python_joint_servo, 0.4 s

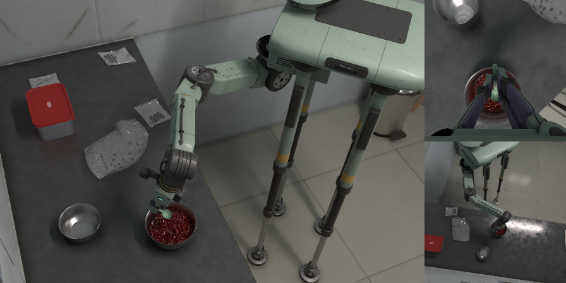R joints -55 110 -94 57 92 -105 -70, 359 637 108, 31 -1 -95, 0 -100 0, 8. Torso joints 581. Camera -44 1352 1325, 22 -62 -75, -93 -38 4
arm.servo_j([-0.966, 1.925, -1.642, 0.994, 1.605, -1.826, -1.229])
arm.gripper.move(0.008)
torso.move(0.581)

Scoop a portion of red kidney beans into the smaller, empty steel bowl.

arm.servo_j([-0.993, 1.931, -1.685, 1.021, 1.548, -1.833, -1.197])
arm.gripper.move(0.006)
